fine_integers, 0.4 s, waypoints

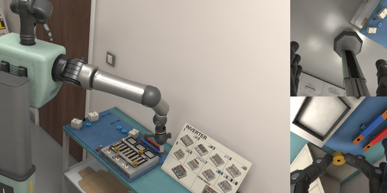R 379 -642 75, 15 -17 -97, 94 33 9, 18, tips 0 -18 144, 23 79 145, 0 17 146, -23 81 144. L 438 209 547, 0 0 -100, 0 -100 0, 126, tips 0 76 145, 23 -74 147, 0 -74 147, -23 -74 147. Base. Camera -1084 -878 1239, 84 22 -49, 33 -93 14
37911,-64193,7479,16951,23718,-716,1750,0,-1847,14412,2303,7918,14496,0,1673,14594,-2303,8073,14425,43798,20879,54682,-31406,-12,37,12610,0,7575,14486,2303,-7408,14653,0,-7408,14653,-2303,-7408,14653,0,0,0

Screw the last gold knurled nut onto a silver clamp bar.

37900,-60885,9364,9258,27668,446,228,0,-246,13763,2303,7985,14455,0,-778,13496,-2303,8034,14444,43777,20890,54689,-31404,-13,21,12610,0,7575,14486,2303,-7408,14653,0,-7408,14653,-2303,-7408,14653,1,-4,0
